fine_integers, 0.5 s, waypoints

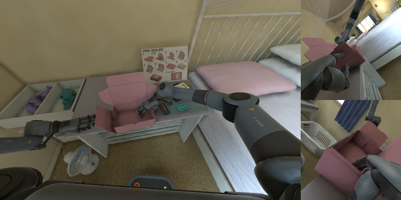R 532 35 775, 0 5 -100, -36 93 4, 96, tips 17 -9 122, 29 106 123, 6 107 124, -18 107 121. L 376 392 791, 19 -44 -88, -33 81 -48, 50, tips 28 -82 93, 33 -143 96, 6 -153 102, -22 -144 97. Base. Head 3 48. Camera 126 5 1364, 67 3 -74, 5 -100 0
53157,3538,77520,-5659,30806,735,9600,1739,-920,12178,2908,10622,12340,560,10716,12422,-1798,10693,12119,37623,39244,79134,-5745,28940,-7403,4951,2771,-8206,9257,3337,-14316,9632,560,-15299,10164,-2185,-14404,9718,0,0,0,524,8387

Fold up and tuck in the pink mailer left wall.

52885,3023,75942,-5921,30857,43,8458,1758,-724,12215,2931,10546,12385,560,9501,12766,-1839,10738,12124,39691,37655,81129,-4809,29420,-7184,4776,2777,-8216,9252,3355,-14553,9254,560,-15082,10335,-2175,-14413,9710,-1,1,-1,554,8383
